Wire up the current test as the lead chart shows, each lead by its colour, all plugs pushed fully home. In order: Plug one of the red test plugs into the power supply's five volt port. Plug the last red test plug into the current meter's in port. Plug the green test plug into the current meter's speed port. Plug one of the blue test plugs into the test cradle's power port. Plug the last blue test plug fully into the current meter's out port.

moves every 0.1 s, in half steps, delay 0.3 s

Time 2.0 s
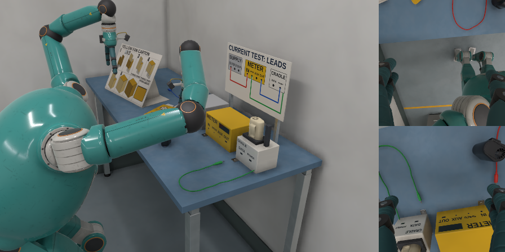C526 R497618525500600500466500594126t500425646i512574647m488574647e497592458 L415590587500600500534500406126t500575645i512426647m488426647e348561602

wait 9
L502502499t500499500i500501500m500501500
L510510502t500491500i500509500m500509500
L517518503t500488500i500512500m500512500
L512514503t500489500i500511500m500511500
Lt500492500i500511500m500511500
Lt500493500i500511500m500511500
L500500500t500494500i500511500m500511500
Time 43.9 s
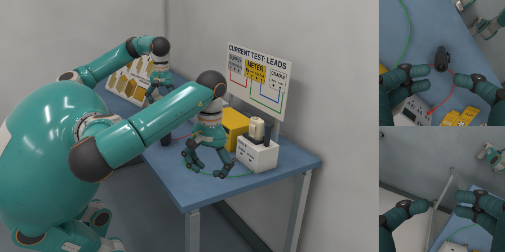C526 R511615425499600500416500554032t500474630i512524631m488524631e452584391 L470619548501600500402501519029t500524629i512477631m488477631e434575612

B532540568
B533541570
B533541571
B533541571
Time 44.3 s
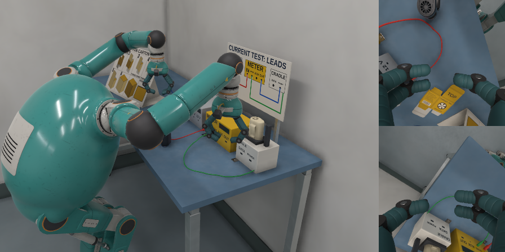C526 R526615471499600500407500537032t500474630i512524631m488524631e474584426 L462619583501600500400501501029t500524629i512477631m488477631e415575639

B533541570
B532540569
B532539568
B530537565
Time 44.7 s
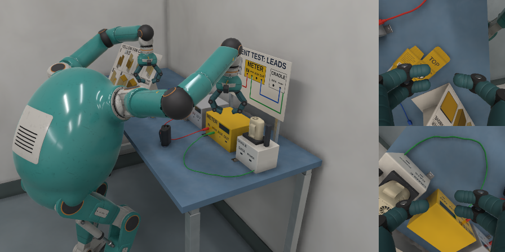C526 R532615525499600500401499516032t500474630i512524631m488524631e490584470 L446619621501600500402501479029t500524629i512477631m488477631e387575666

B529535561
B527533558
B525531553
B524528549
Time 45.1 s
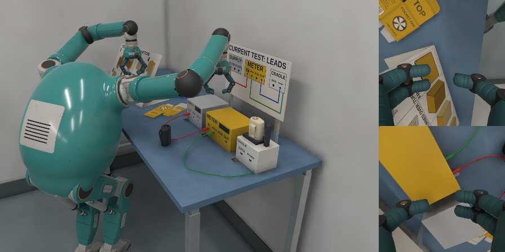C526 R526615576500600499400500496032t500474630i512524631m488524631e497584514 L422619653501600500408501460029t500524629i512477631m488477631e356575685

B521525544
B518521538
B516518532
B513514526
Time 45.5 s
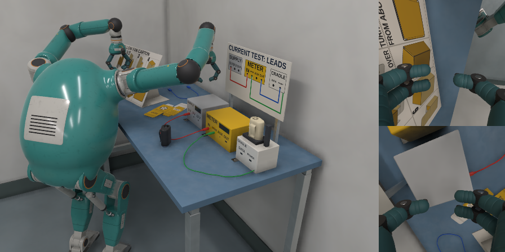C526 R514615616500600499402500480032t500474630i512524631m488524631e496584549 L399619675501600500416501445029t500524629i512477631m488477631e329575695

B510511520
B506507512
B503503505
hold
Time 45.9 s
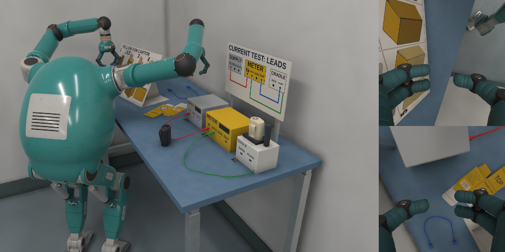C526 R504615639500600499405500470032t500474630i512524631m488524631e492584571 L383619686500600500422501437029t500524629i512477631m488477631e311575699

hold
hold
hold
R503510530t500502500i500498500m500498500
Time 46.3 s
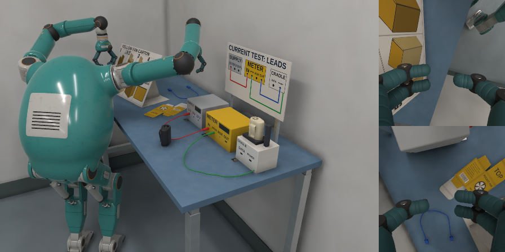C526 R501615644500600499405500468032t500474630i512524631m488524631e491584576 L380619688500600501424501435029t500524629i512477631m488477631e307575700

R505522559500498500500t500502499i500498499m500498499
R507534583500496500500t500501500i500499500m500499500
R509538595500496500500t500502499i500498499m500498499
R507540602500496500500t500499500i500500501m500500501
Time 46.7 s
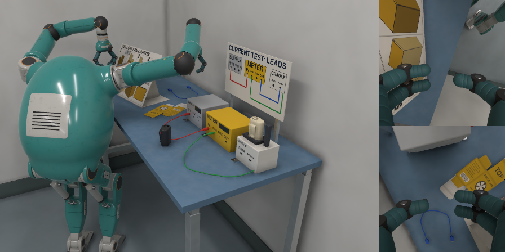C526 R502615646500600500405500468032t500475630i512524631m488524631e492584578 L380619688500600501424501435029t500524629i512477631m488477631e308575700

R509540601502496499500t500500501
R507540600502496499500
R505540601502496499500
R502542600502496499500
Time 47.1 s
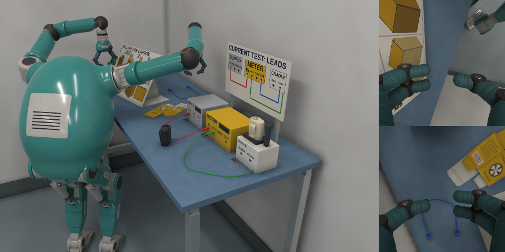C526 R503623666499600499406499465028t500477629i512522630m488522630e497583595 L380619688500600501424501435029t500524629i512477631m488477631e307575700

R498542602502496499500t500500499i500500499m500500499
R495544599
R490544599502496499500e488520589
R485546597
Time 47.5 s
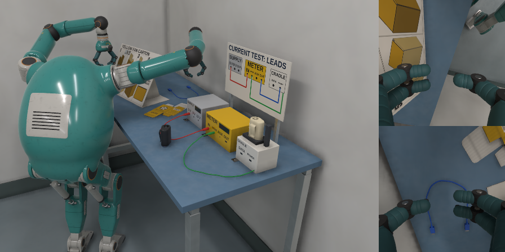C526 R504632688499600499407499462030t500476630i512523631m488523631e500586615 L380619688500600501424501435029t500524629i512477631m488477631e308575700

R483544596501496497500
R482550594501496497500
R482548594502496499500
R485542582
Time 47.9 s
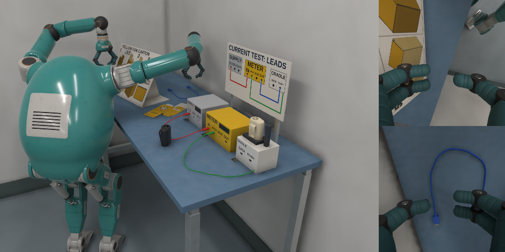C526 R502642710499600500408499460029t500476629i512523630m488523630e497591636 L380619688500600501424501435029t500524629i512477631m488477631e308575700

R487532563502498499500
R494518534
hold
R501500502
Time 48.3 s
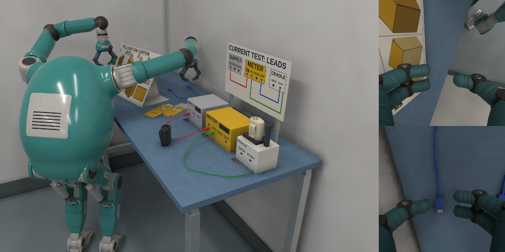C526 R498652729499600499409499458029t500476629i512523630m488523630e489598656 L380619688500600501424501435029t500524629i512477631m488477631e308575700

hold
hold
R500516500
R498534501
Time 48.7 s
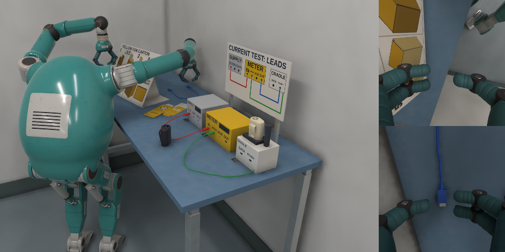C526 R497654734500600500410500457029t500476629i512523630m488523630e486599660 L380619688500600501424501435029t500524629i512477631m488477631e308575700

R498540501
R498536501
R499534498
R500528500
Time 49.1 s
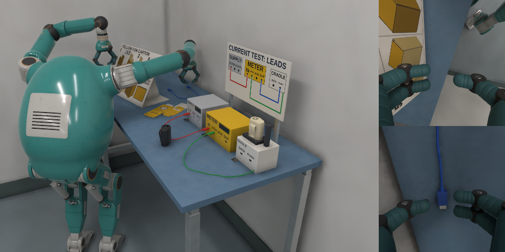C526 R497658734500600500410500457029t500476629i512523630m488523630e486601660 L380619688500600501424501435029t500524629i512477631m488477631e307575700

R500518500e500502500
Re499492498
Rt500500501i500500501m500500501
hold
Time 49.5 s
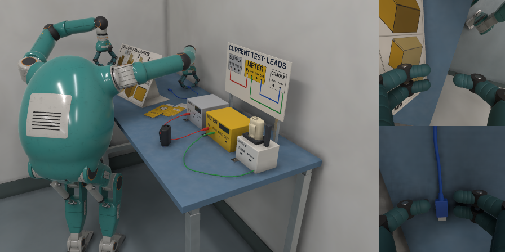C526 R497665734500600500410500457029t500476629i512523630m488523630e487604660 L380619688500600501424501435029t500524629i512477631m488477631e307575700

hold
hold
Rt500505500i500495500m500495500
hold
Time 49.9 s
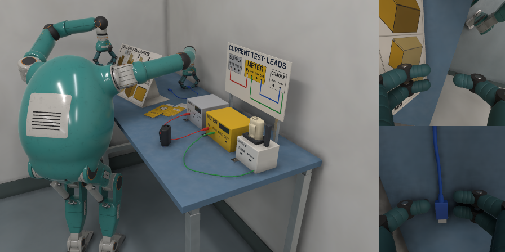C526 R496666734500600500410500457029t500476629i512522630m488522630e487603660 L380619688500600501424501435029t500524629i512477631m488477631e307575700

Rm500495500
Rt500503500i500495500m500495500
Ri500495500m500495500
Rt500503500m500495500
Rt500504500i500495500m500495500
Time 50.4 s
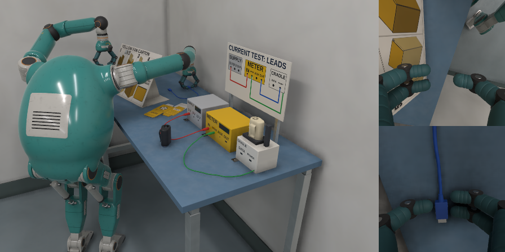C526 R496666734500600500410500457021t500480629i512518630m488518630e487603660 L380619688500600501424501435029t500524629i512477631m488477631e307575700

Rt500504500i500495500m500495500
Rt500499500m500501500
Ri500495500m500501500
Ri500495501
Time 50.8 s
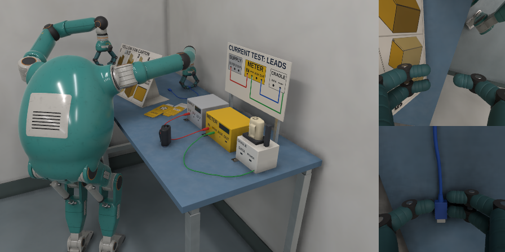C526 R496666734500600500410500457014t500482629i512513630m488514631e487603660 L380619688500600501424501435029t500524629i512477631m488477631e307575700

R500500500i500495500
R502498499t500505499i500498499m500497499
R502496499t500514493i500493495m500491495
R502490499t500521487i500487490m500484491
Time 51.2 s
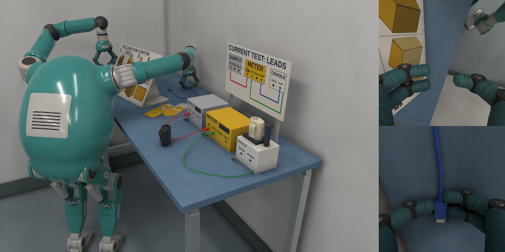C526 R496666734500600500410500457012t500481629i512508630m488514630e487603660 L380619688500600501424501435029t500524629i512477631m488477631e307575700

R500486500t500521486i500485489m500483490
R500480500t500520487i500485490
R501472502
R501464502i500484490m500482490
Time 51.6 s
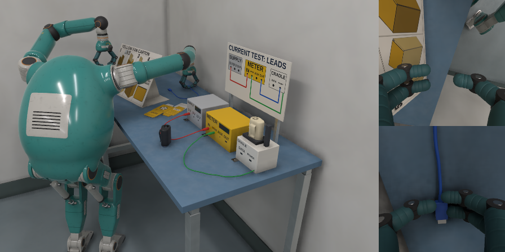C526 R496665734500600500410500457008t500484629i512507630m488513630e487603660 L380619688500600501424501435029t500524629i512477631m488477631e307575700

R500462500t500520486
R500468500
R500484500
hold
